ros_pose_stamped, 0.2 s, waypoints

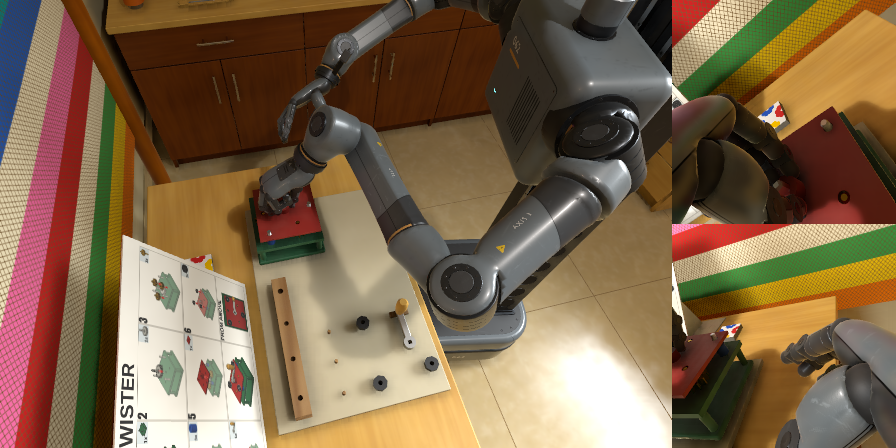R 526 -115 115, -9 80 -60, 100 9 -3, 96, tips 17 -13 122, 29 106 123, 6 107 125, -18 107 121. L 582 99 122, -1 2 -100, -96 -27 1, 14, tips 16 -31 124, 25 -61 124, 6 -62 125, -14 -43 56. Base. Camera 508 615 827, -4 -55 -84, -100 4 2
right_pose: {position: {x: 0.5262, y: -0.1150, z: 0.1155}, orientation: {x: -0.608, y: -0.656, z: -0.292, w: 0.340}}
right_gripper: {position: 0.0960}
right_thumb: {thumb_x: 0.0169, thumb_y: -0.0126, thumb_z: 0.1220}
right_index: {index_x: 0.0291, index_y: 0.1060, index_z: 0.1235}
right_middle: {middle_x: 0.0056, middle_y: 0.1069, middle_z: 0.1246}
right_ring: {ring_x: -0.0180, ring_y: 0.1068, ring_z: 0.1211}
left_pose: {position: {x: 0.5820, y: 0.0986, z: 0.1225}, orientation: {x: -0.796, y: 0.605, z: 0.012, w: 0.005}}
left_gripper: {position: 0.0142}
left_thumb: {thumb_x: 0.0165, thumb_y: -0.0309, thumb_z: 0.1237}
left_index: {index_x: 0.0248, index_y: -0.0612, index_z: 0.1245}
left_middle: {middle_x: 0.0056, middle_y: -0.0620, middle_z: 0.1246}
left_ring: {ring_x: -0.0136, ring_y: -0.0430, ring_z: 0.0560}
base: {forward: 0.0000, left: 0.0000, turn_left: 0.000}

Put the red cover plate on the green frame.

right_pose: {position: {x: 0.5261, y: -0.1144, z: 0.1155}, orientation: {x: -0.610, y: -0.658, z: -0.287, w: 0.335}}
right_thumb: {thumb_x: 0.0168, thumb_y: -0.0126, thumb_z: 0.1220}
left_pose: {position: {x: 0.5820, y: 0.0986, z: 0.1185}, orientation: {x: -0.796, y: 0.606, z: 0.012, w: 0.005}}
left_gripper: {position: 0.0000}
left_thumb: {thumb_x: 0.0183, thumb_y: -0.0519, thumb_z: 0.1167}
left_index: {index_x: 0.0239, index_y: -0.0513, index_z: 0.1209}
left_middle: {middle_x: 0.0056, middle_y: -0.0502, middle_z: 0.1190}
left_ring: {ring_x: -0.0134, ring_y: -0.0431, ring_z: 0.0560}
base: {forward: 0.0001, left: 0.0001, turn_left: 0.000}
